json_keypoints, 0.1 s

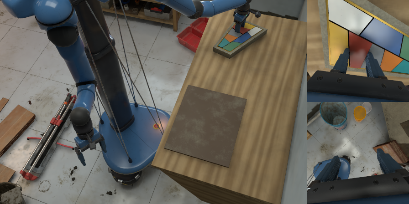R 347 -399 199, 27 -18 -95, -8 -98 17, 94. L 246 735 52, 0 0 -100, 15 -99 0, 44. Base. Camera 1039 -545 1511, -45 33 -83, 68 72 -8
{"right": {"points": [315.1, -377.2, 312.2, 351.9, -343.0, 189.3, 342.5, -455.0, 208.1]}, "left": {"points": [246.3, 734.9, 172.3, 251.0, 703.9, 52.2, 241.3, 766.7, 52.4]}, "base": [0.0, 0.0, 0.000]}

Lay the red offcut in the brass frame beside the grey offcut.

{"right": {"points": [315.1, -377.3, 312.2, 352.0, -343.1, 189.2, 342.5, -455.2, 208.1]}, "left": {"points": [244.5, 735.9, 172.4, 251.2, 697.6, 52.4, 238.8, 774.1, 52.3]}, "base": [0.0, 0.1, 0.000]}
